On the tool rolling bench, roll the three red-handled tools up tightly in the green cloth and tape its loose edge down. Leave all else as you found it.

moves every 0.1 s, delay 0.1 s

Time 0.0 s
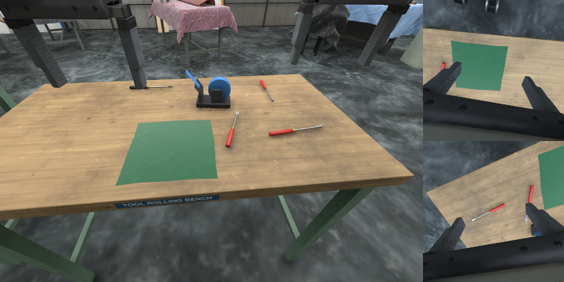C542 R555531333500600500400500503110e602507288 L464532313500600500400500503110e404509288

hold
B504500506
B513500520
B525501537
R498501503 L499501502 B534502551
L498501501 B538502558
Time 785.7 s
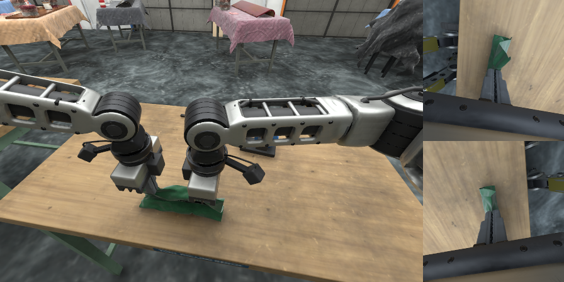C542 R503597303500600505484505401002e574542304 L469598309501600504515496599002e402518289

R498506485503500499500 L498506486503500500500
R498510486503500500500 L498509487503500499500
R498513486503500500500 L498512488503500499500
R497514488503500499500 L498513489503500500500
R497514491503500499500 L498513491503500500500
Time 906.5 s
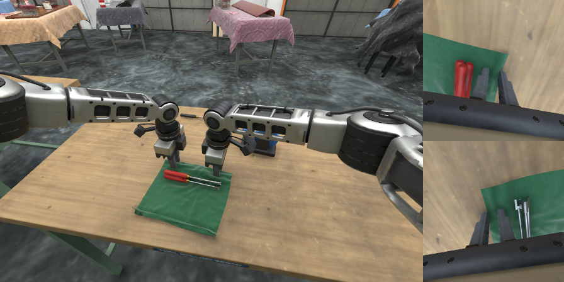C542 R509620341500600500476500403017e568550303 L473620350500600500523500597018e424537305

R500502500
hold
R500501500500500500497 L500502500500500500497
R500501500500500500497
hold
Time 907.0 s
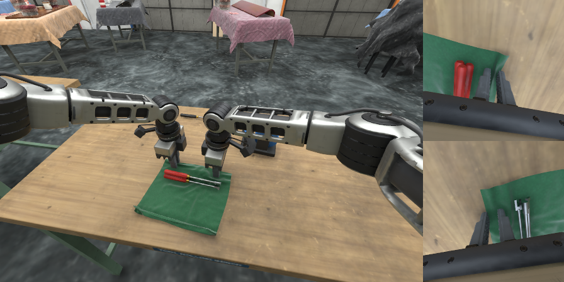C542 R509621341500600500476500403014e568551304 L473621350500600500523500597012e424537305

R500501500 L500502499
R500501500500500500496 L500502499499500500497
R500501499 L499502499
R500501499500500500497 L499502499500500500497
R500501499
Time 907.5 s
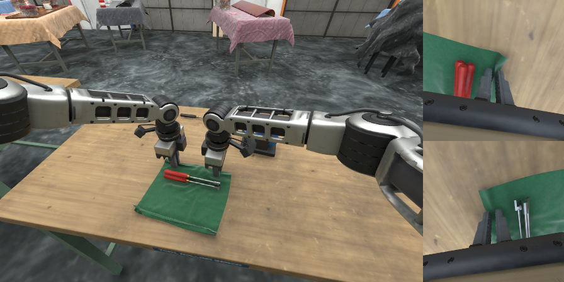C542 R508621341500600500476500403004e569551304 L473621349500600500523500597003e424537305

R499501499 L499502498
R499501498 L498502498
L498501498
R500501499
hold
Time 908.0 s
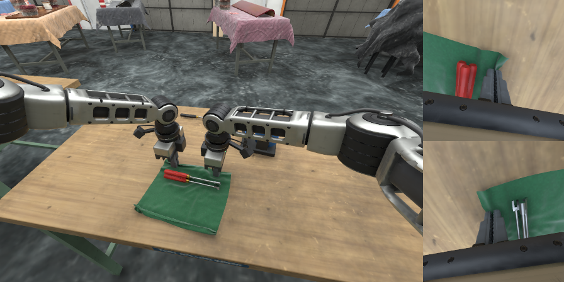C542 R508621340500600500476500403003e569551303 L473621349500600500523500597002e424537304

hold
R500502500500500500495 L499501500500500500495
L500501499
R500502499
hold
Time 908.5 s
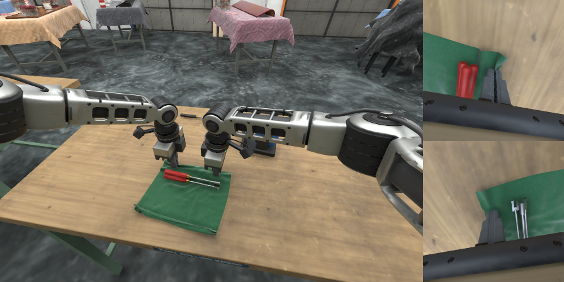C542 R508621340500600501476500403000e569551304 L473621348500600500523500597002e423537304

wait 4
R500499500
R500497500499500500514
R500496501500500500508
R500498502500500500506
R501499502
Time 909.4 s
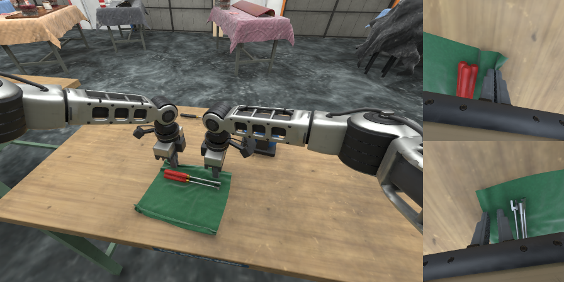C542 R508620340500600500477500403006e569550304 L473621348500600500523500597002e423537304

R501499501500500500506
R500500501
R500500501
R500502501
R500503500
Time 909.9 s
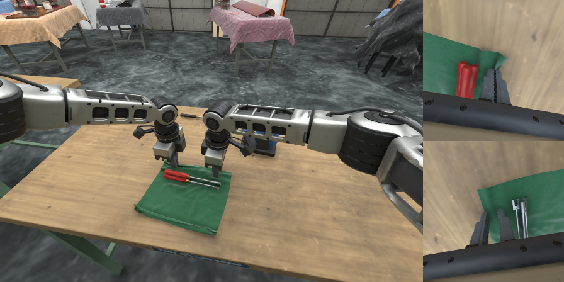C542 R508619341500600500476500403017e569550304 L473621348500600500523500597002e423537304

R500504500
R500503500
R500502500
R500501500500500500496
hold
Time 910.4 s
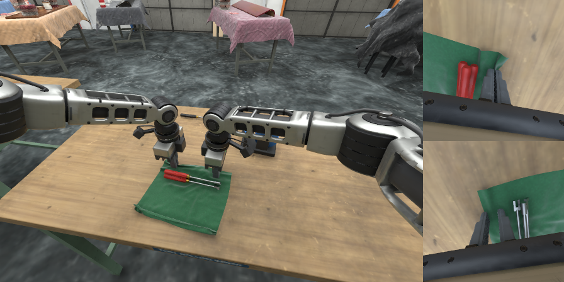C542 R508621341500600500476500403017e569551303 L473621348500600500523500597002e423537304

hold
hold
R500501500500500500497
R500501499
R500501499500500500497
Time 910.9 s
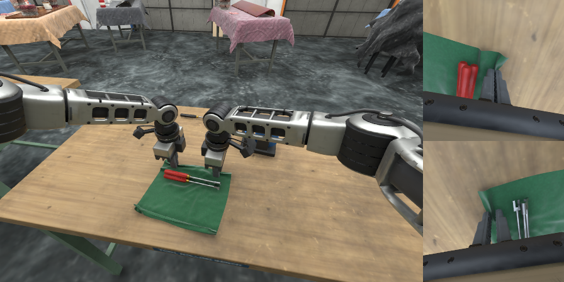C542 R508621340500600500476500403010e569551303 L473621348500600500523500597002e423537304

R500501498
R500501498500500500497
hold
R500501499500500500505
Re500497501
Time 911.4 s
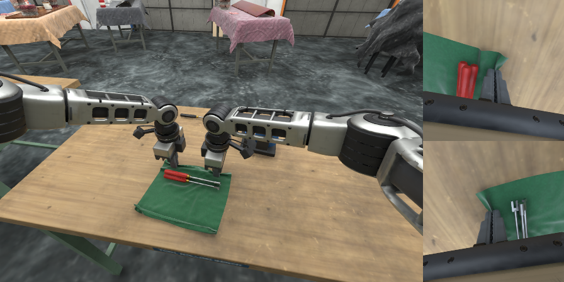C542 R508621340500600500477500403003e569551303 L473621348500600500523500597002e423537304

R500501499500500500495
hold
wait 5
R500499500 L500499500
R500496499 L501496500
R500493499 L500493500
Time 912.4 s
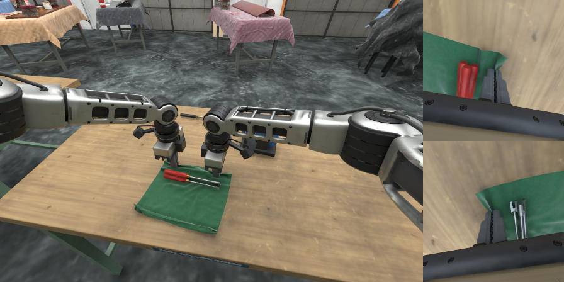C542 R508620339500600500477500403002e570549304 L473620348500600500523500597002e423536304

R499491498 L500491499
R499490496 L499490497501500500500
R499490495502500499500 L499490495502500500500
R498492494e503497500 L498492493502500499500e492490497
R498494492502500499500e503495500 L498493492502500499500
